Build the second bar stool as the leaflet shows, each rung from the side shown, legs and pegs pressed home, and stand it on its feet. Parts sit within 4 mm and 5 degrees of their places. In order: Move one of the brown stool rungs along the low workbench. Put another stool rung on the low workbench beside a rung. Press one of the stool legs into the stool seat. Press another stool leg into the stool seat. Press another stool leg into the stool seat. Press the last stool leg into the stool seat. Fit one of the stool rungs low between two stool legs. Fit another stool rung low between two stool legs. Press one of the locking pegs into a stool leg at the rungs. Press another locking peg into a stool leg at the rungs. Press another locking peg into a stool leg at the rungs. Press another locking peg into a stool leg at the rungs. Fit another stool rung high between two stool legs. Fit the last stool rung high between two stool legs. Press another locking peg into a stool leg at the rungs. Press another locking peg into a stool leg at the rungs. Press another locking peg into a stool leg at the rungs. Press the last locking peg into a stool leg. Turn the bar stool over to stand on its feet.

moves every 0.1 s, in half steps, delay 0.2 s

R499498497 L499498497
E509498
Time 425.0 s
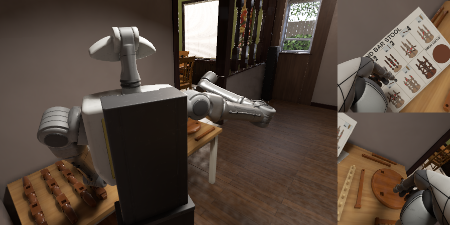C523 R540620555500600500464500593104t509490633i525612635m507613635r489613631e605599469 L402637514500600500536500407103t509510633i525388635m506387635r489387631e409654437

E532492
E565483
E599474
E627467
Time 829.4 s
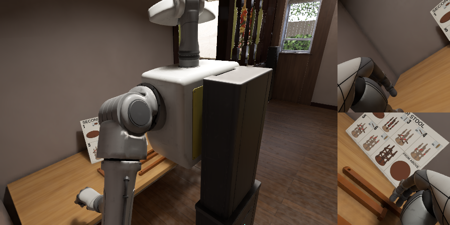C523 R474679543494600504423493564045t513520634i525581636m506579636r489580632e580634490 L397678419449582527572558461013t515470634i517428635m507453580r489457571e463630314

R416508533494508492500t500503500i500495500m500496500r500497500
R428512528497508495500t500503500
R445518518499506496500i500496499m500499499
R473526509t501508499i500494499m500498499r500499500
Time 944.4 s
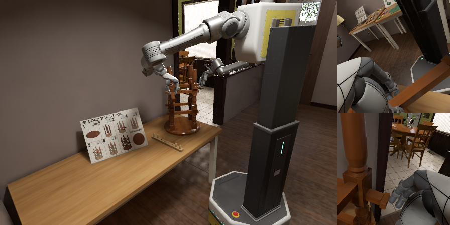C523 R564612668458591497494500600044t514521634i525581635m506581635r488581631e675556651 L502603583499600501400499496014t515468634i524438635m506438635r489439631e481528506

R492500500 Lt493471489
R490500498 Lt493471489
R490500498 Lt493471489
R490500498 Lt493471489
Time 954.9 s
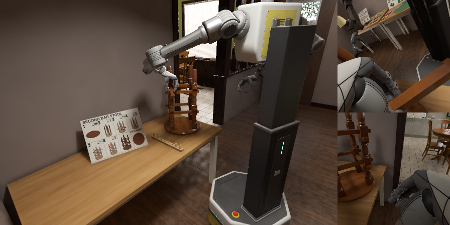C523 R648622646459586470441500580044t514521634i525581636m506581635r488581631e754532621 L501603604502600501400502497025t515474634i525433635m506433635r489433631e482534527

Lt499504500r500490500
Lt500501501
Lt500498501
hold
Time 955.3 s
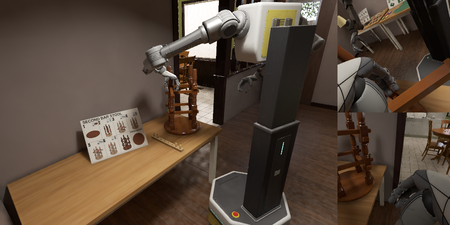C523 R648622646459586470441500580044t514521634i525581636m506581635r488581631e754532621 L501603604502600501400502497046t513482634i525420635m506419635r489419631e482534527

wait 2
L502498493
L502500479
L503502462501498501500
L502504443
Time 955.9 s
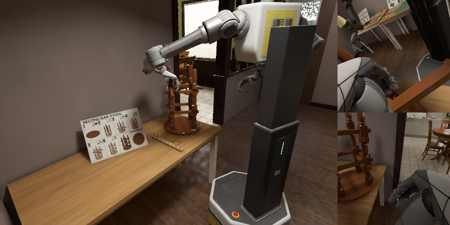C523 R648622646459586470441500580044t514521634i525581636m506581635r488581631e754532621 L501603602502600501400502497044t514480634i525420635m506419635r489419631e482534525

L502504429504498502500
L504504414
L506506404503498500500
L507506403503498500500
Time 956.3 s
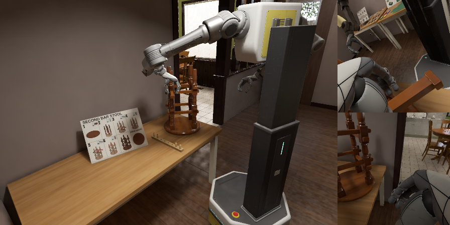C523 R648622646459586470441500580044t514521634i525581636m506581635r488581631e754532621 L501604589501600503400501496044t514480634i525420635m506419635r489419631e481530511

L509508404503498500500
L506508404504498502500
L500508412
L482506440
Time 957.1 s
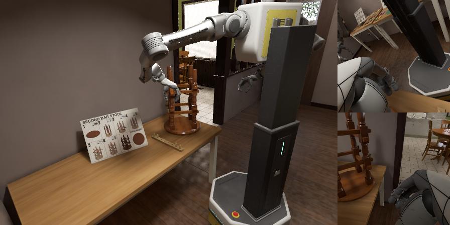C523 R648622646459586470441500580044t514521634i525581636m506581635r488581631e754533621 L497608561500600506400500494044t514480634i525420635m506419635r489419631e483519487

L497498497
hold
hold
hold
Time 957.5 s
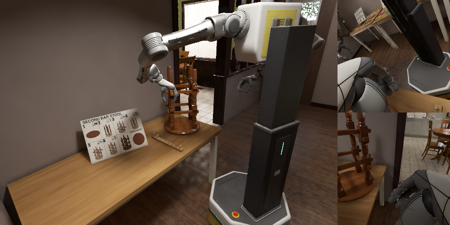C523 R648622646459586470441500580044t514521634i525581636m506581635r488581631e754532621 L495608561500600506400500494044t514480634i525420635m506419635r489419631e483519488

L500494500
L497490500501498499500
L497490503
L500496506503500500500
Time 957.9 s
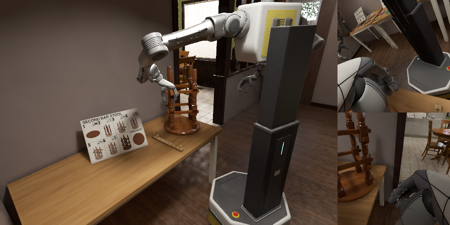C523 R648622646459586470441500580044t514521634i525581636m506581635r488581631e754532621 L495607561500600506400500494044t514480634i525420635m506419635r489419631e483518487

L500498508
L498498510504500502500
L501498510506500500500
L501498510506500500500
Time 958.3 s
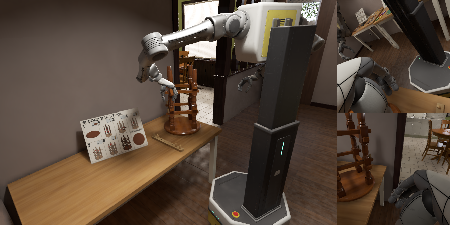C523 R648622646459586470441500580044t514521634i525581636m506581635r488581631e754532621 L494606563500600508400500494044t514480634i525420635m506419635r489419631e483519488

L501498510506500500500
L501498510506500500500r500499501
L501500510506500500500
L501498510507500502500
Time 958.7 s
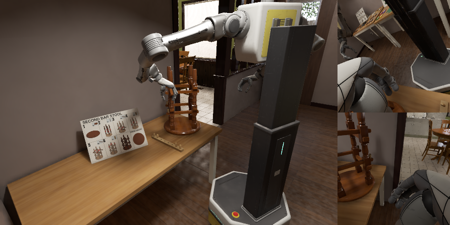C523 R648622646459586470441500580044t514521634i525581636m506581635r488581631e754532621 L494606565500599512400501494044t514480634i525420635m506419635r489419631e483520488

L502498511507498502500r499500500
L502500511506498500500
L501500510506500500500
L501500510506500500500
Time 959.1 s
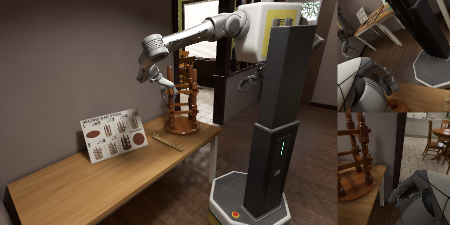C523 R648622646459586470441500580044t514521634i525581636m506581635r488581631e754532621 L495607568500599516400501494044t514480634i525420635m506419635r489418632e483521488

L501500510506500500500
L503500509506500500500
L501498510507500502500
L503498509507500502500r500501500
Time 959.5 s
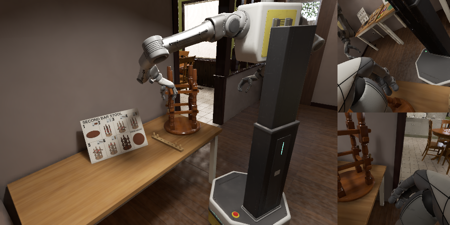C523 R648622646459586470441500580044t514521634i525581636m506581635r488581631e754532621 L494607570500598520400501494044t514480634i525420635m506419635r489418632e484522488

L501498510506500500500
L501500510506498500500
L501500510506498500500
L501500510506500500500r500499500
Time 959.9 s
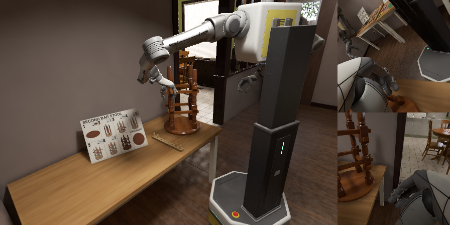C523 R648622646459586470441500580044t514521634i525581636m506581635r488581631e754532621 L494607573499597525400501493044t514480634i525420635m506419635r489419632e484523488

L501498510507500502500
L500498511507500502500
L501498510506500500500
L501498510506500500500
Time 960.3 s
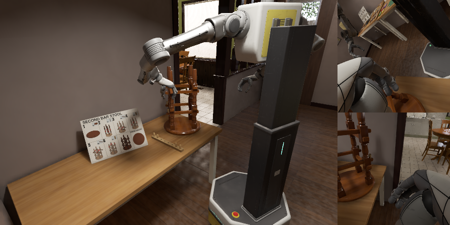C523 R648622646459586470441500580044t514521634i525581636m506581635r488581631e754532621 L494607575499596529400501493044t514480634i525420635m506419635r489418632e484524488

L501500510506500500500
L501500510506500500500
L501500510507500502500
L500500508
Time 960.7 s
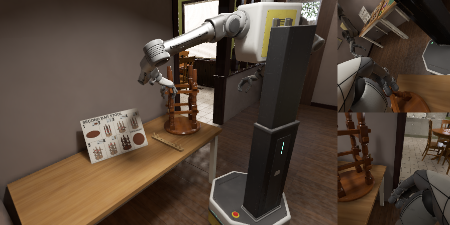C523 R648622646459586470441500580044t514521634i525581636m506581635r488581631e754532621 L494607578499595532400501494044t514480634i525420635m506419635r489418632e485526488

L500500508506500500500
L501500510506500500500
L501500510507500502500
L500500508507500502500
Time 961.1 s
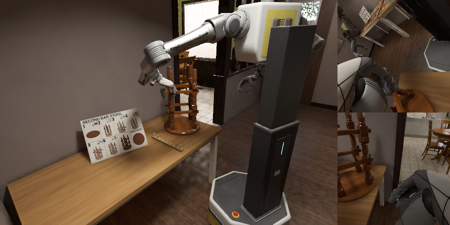C523 R648622646459586470441500580044t514521634i525581636m506581635r488581631e754532621 L494608580498593536400501494044t514480634i525420635m506419635r489418632e485528489

L500500508506500500500
L501500510506500500500
L501500510506500500500r500501500
L500500508506500500500
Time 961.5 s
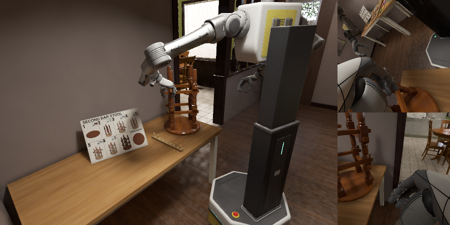C523 R648622646459586470441500580044t514521634i525581636m506581635r488581631e754532621 L494608583498591540400501494044t514480634i525420635m506419635r489418632e486529489

L500496506504500502500
L503490500r500500499
L503486497
L503486497r500499500
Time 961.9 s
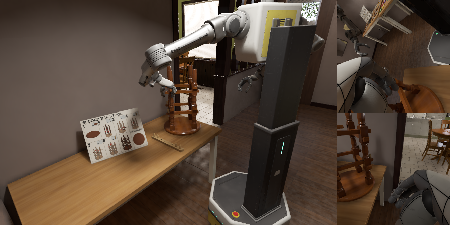C523 R648622646459586470441500580044t514521634i525581636m506581635r488581631e754532621 L493607584498591542400500494044t514480634i525420635m506419635r489419631e486530489

L503486497
L501486499
L501488499
hold
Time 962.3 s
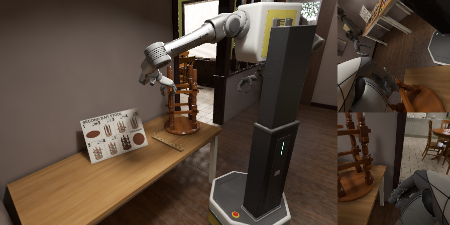C523 R648622646459586470441500580044t514521634i525581636m506581635r488581631e754532621 L493604584497591542400500494044t514480634i525420635m506419635r489418631e485528488

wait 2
L500500500
L500502503
L500504506
L501502507
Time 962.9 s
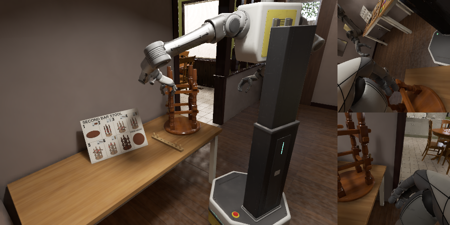C523 R648622646459586470441500580044t514521634i525581636m506581635r488581631e754532621 L493604584498591542400500494044t514480634i525420635m506419635r489418631e485528489

L503498509
L503498509
L504498510
L502498511
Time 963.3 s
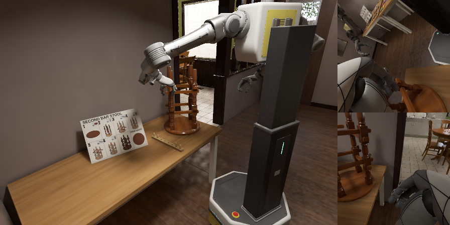C523 R648622646459586470441500580044t514521634i525581636m506581635r488581631e754532621 L493605586498591542400500494044t514480634i525420635m506419635r489418631e485529490

L502498511
L501500510
L503500509
L502498511
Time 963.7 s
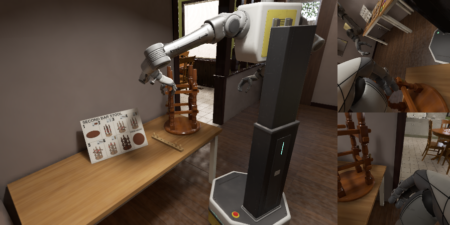C523 R648622646459586470441500580044t514521634i525581636m506581635r488581631e754532621 L494605589498591542400500494044t514480634i525420635m506419635r489418631e485530492

L502498511
L501498510
L500498508
L500498511
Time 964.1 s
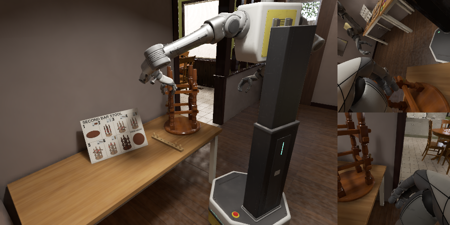C523 R648622646459586470441500580044t514521634i525581636m506581635r488581631e754532621 L494605591498591542400500494044t514480634i525420635m506419635r489418631e485531494

L500498511
L500498511r500501500
L501500510
L501500510
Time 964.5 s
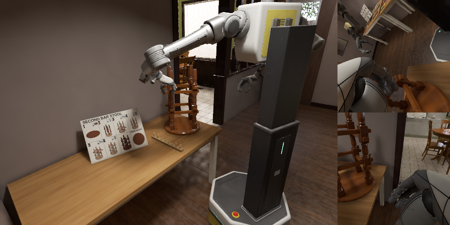C523 R648622646459586470441500580044t514521634i525581636m506581635r488581631e754532621 L493605594498591542400500494044t514480634i525420635m506419635r489418631e484532497

L501500510
L501500510
L500500508r500499500
L500500508
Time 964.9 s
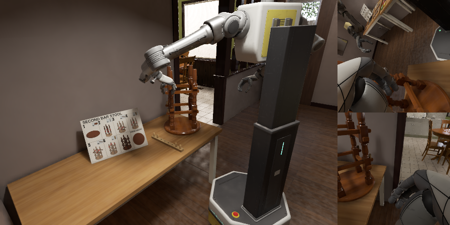C523 R648622646459586470441500580044t514521634i525581636m506581635r488581631e754532621 L493605596498591542400500494044t514480634i525420635m506419635r489419631e484533499

L501500510
L501500510
L501500510
L501500510
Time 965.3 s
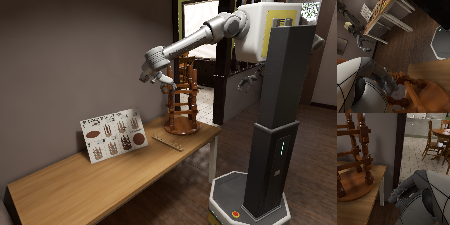C523 R648622646459586470441500580044t514521634i525581636m506581635r488581631e754532621 L493606598498591542400500494044t514480634i525420635m506419635r489418631e484534501

L501500510
L501500510
L500500511
L500502511
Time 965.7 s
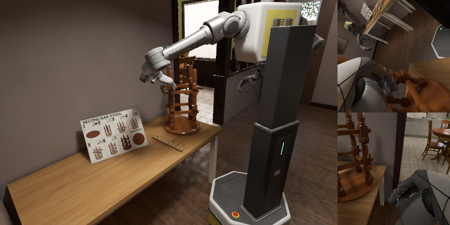C523 R648622646459586470441500580044t514521634i525581636m506581635r488581631e754532621 L493606601498591542400500494044t514480634i525420635m506419635r489418631e484535503

L501502510
L501500510
L500498511
L500498511
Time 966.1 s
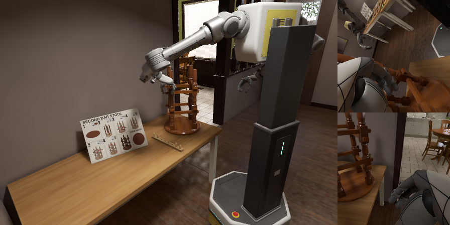C523 R648622646459586470441500580044t514521634i525581636m506581635r488581631e754532621 L493607603498591542400500494044t514480634i525420635m506419635r489418631e484536506

L501500510
L501500510
L500500511
L501498513
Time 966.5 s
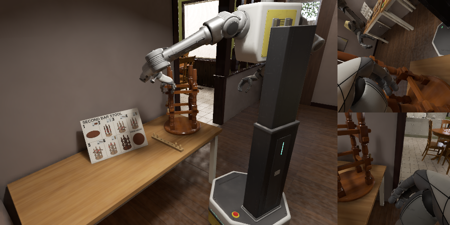C523 R648622646459586470441500580044t514521634i525581636m506581635r488581631e754532621 L493607606498591542400500494044t514480634i525420635m506419635r489418631e484537508

L502496511
L500498497r499500500
hold
Lr498500500
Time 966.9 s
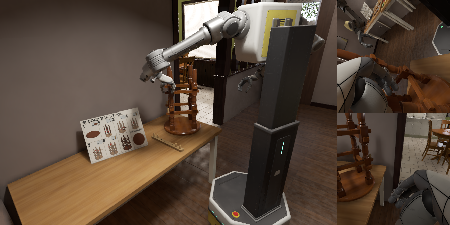C523 R648622645459586470441500580044t514521634i525581636m506581635r488581631e754532621 L492607607498591542400500494044t514480634i525420635m506419635r490418631e484537509

L504498499
hold
hold
L505498485
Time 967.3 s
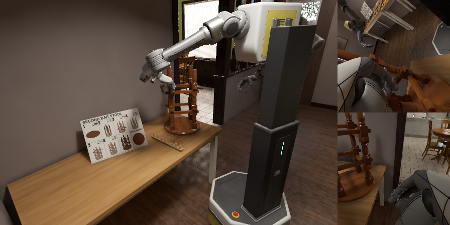C523 R648622646459586470441500580044t514521634i525581636m506581635r488581631e754532621 L493607607498591542400500494044t514480634i525420635m506419635r489419631e484537509

L507498466r500499501
L509498442
L508498427499496499500
L502500426496486496500
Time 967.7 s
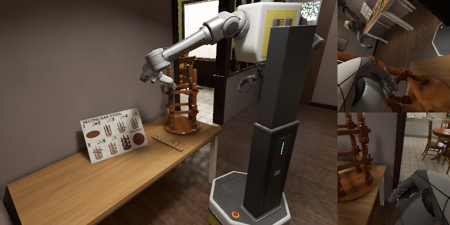C523 R648622646459586470441500580044t514521634i525581636m506581635r488581631e754532621 L493607601497591542400500494044t514480634i525420635m506419635r488418632e484535503

L498502439492474494500
L496504455489468491500r500500499
L495502466489468491500
L497502470489468491500
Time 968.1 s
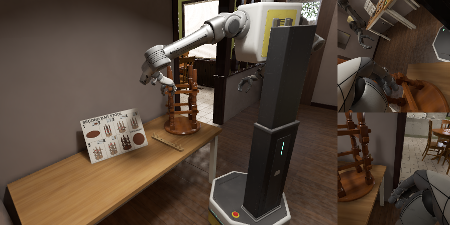C523 R648622645459586470441500580044t514521634i525581636m506581635r488581631e754533621 L493607589495592538402502481044t514480634i525420635m506419635r488418632e485530491

L497502467489466491500
L498502466489466491500
L498502466487466493500
L497502467489468491500
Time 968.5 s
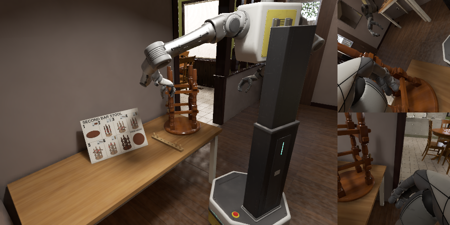C523 R648622646459586470441500580044t514521634i525581636m506581635r488581631e754533621 L492608581493596527411506455044t514480634i525420635m506419635r488418631e486526484

L495504466490468493500
L495504466490468493500
L495502469489466491500
L494502473489466491500
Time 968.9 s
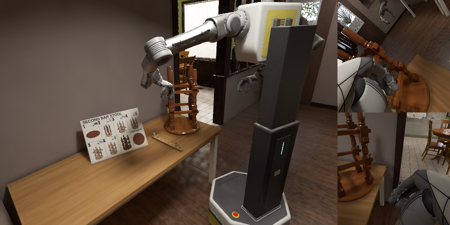C523 R648622646459586470441500580044t514521634i525581636m506581635r488581631e754533621 L491609575493598519423507437044t514480634i525420635m506419635r488418631e487521479

L495502477490466490500
L495500477492468491500
L498500480493468490500
L498500483496466490500
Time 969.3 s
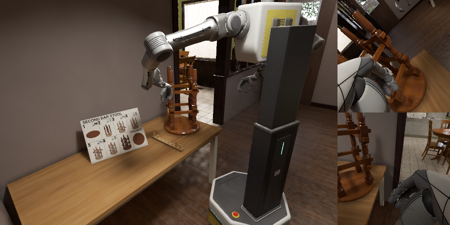C523 R648622646459586470441500580044t514521634i525581636m506581635r488581631e754533621 L490610570497599510441506420044t514480634i525420635m506419635r488418631e488517475

L498502486496466490500
L498502486498466489500
L500504489499466487500
L500504492500466489500
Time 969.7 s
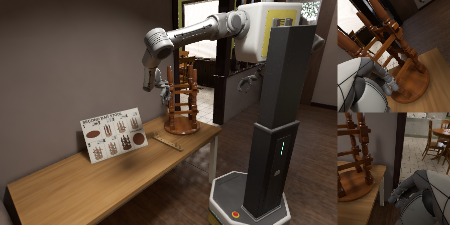C523 R648622646459586470441500580044t514521634i525581636m506581635r488581631e754533621 L489610567502600506463506407044t514480634i525420635m506419635r488418631e489514472

L499506496500466489500
L499506499502468487500
L500504500505468487500
L499502501505466487500
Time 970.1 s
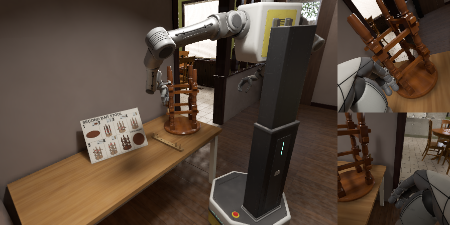C523 R648622646459586470441500580044t514521634i525581636m506581635r488581631e754533621 L489612566511599508490509401044t514480634i525420635m506419635r488418631e491515469

L499504501505466487500
L500504503506466489500
L500504503506466489500
L500504503506468489500
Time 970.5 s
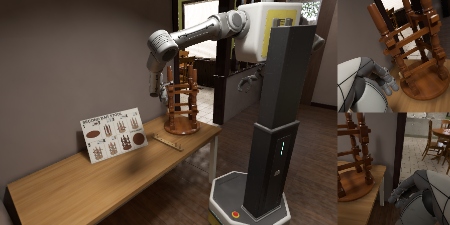C523 R648622646459586470441500580044t514521634i525581636m506581635r488581631e754533621 L489612567517598513512511401044t514480634i525420635m506419635r488418631e494519465

L498504504507468487500
L500504503507466487500
L503504503506466489500
L504502504506468489500
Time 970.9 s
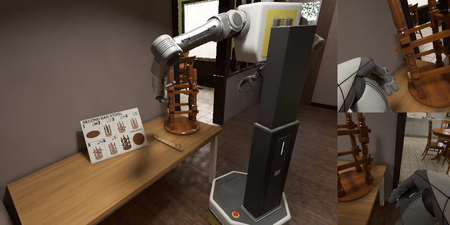C523 R648622646459586470441500580044t514521634i525581636m506581635r488581631e754533621 L488614568522594524539514409044t514480634i525420635m506419635r488418631e498524462

L501504504505466487500
L501504504506466486500
L504504504506468489500e517524492
L503506503506468489500e517526492
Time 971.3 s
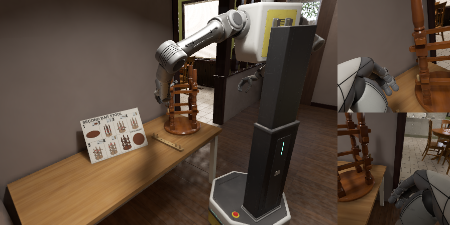C523 R648622646459586470441500580044t514521634i525581636m506581635r488581631e754532621 L488614570525591533561512422044t514480634i525420635m506419635r488418631e502529459

L503506503506466489500e519528493
L503504503506466486500
L501502504505466487500
L501504504506468489500
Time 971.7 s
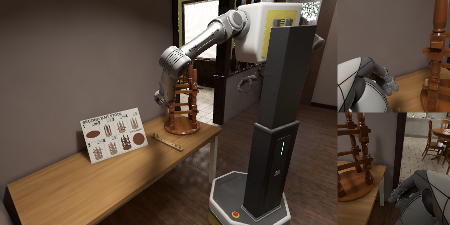C523 R648622646459586470441500580044t514521634i525581636m506581635r488581631e754532622 L488615571524587543579508439044t514480634i525420635m506419635r488418631e506534457

L503506506506468489500
L501504504506470489500
L501502504505476490500
L501502501503482494500
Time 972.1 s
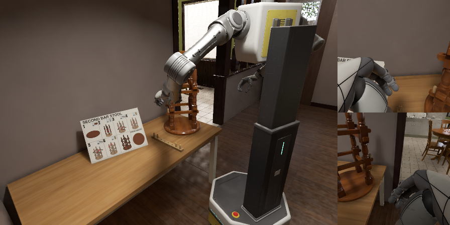C523 R648622646459586470441500580044t514521634i525581636m506581635r488581631e754533622 L488616573521583551591503459044t514480634i525420635m506419635r488418631e511541457

L503502500502488496500
L503500500501492499500
hold
L501498499
